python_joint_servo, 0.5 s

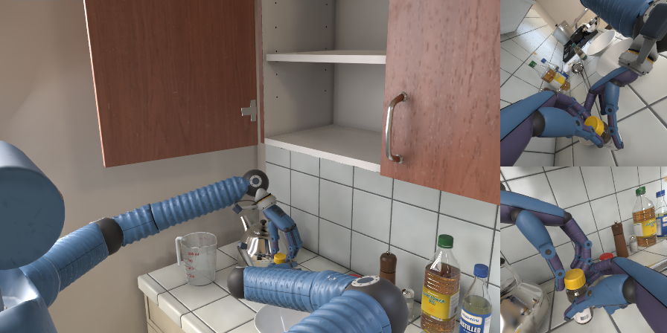R joints 92 -2 -110 86 -164 72 -4, 793 354 89, 57 69 -44, 79 -61 7, 42, tips 14 15 146, 24 71 143, 6 72 143, -10 36 58. L joints 73 51 -59 83 103 -80 -48, 803 354 137, 0 0 -100, -24 97 -1, 32, tips 19 -22 146, 21 -73 143, 5 -66 142, -10 -63 138. Torso joints 405. Camera -31 -595 783, 59 76 -27, 79 -62 -3
right.servo_j([1.607, -0.039, -1.921, 1.508, -2.870, 1.251, -0.067])
right.gripper.move(0.042)
right.move_thumb(0.014, 0.015, 0.146)
right.move_index(0.024, 0.071, 0.143)
right.move_middle(0.006, 0.072, 0.143)
right.move_ring(-0.010, 0.036, 0.058)
left.servo_j([1.266, 0.885, -1.022, 1.448, 1.803, -1.389, -0.836])
left.gripper.move(0.032)
left.move_thumb(0.019, -0.022, 0.146)
left.move_index(0.021, -0.073, 0.143)
left.move_middle(0.005, -0.066, 0.142)
left.move_ring(-0.010, -0.063, 0.138)
torso.move(0.405)

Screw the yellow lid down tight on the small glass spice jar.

right.servo_j([1.609, -0.036, -1.919, 1.504, -2.864, 1.233, -0.074])
right.gripper.move(0.028)
right.move_thumb(0.019, 0.046, 0.144)
right.move_index(0.021, 0.053, 0.137)
right.move_middle(0.006, 0.054, 0.137)
right.move_ring(-0.009, 0.035, 0.058)
left.servo_j([1.268, 0.867, -1.017, 1.419, 1.836, -1.448, -0.934])
left.gripper.move(0.017)
left.move_thumb(0.014, -0.051, 0.143)
left.move_index(0.021, -0.044, 0.133)
left.move_middle(0.006, -0.058, 0.138)
